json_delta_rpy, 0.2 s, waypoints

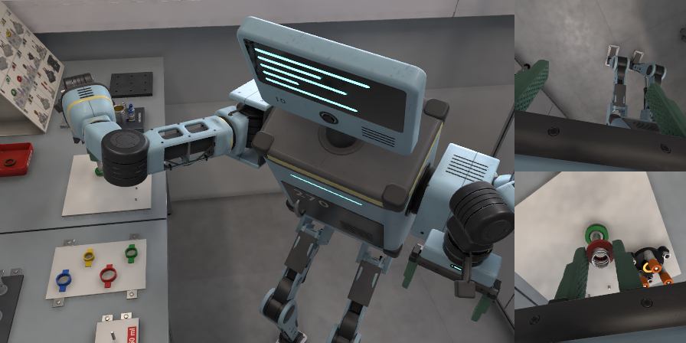R 243 -653 76, -1 0 -100, -92 -40 1, 28. L 319 292 244, 0 0 -100, 0 -100 0, 110. Base. Camera 909 260 951, -65 -38 -66, -53 85 3

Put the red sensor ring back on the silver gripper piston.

{"right": {"position": {"x": 4.2, "y": 2.6, "z": -10.0}, "rotation": {"roll": -0.2, "pitch": -0.1, "yaw": 0.2}, "grip": 0.00}, "left": {"position": {"x": 0.0, "y": 0.1, "z": 0.0}}, "base": {"forward": 0.0, "left": 0.3, "turn_left": 0.0}}
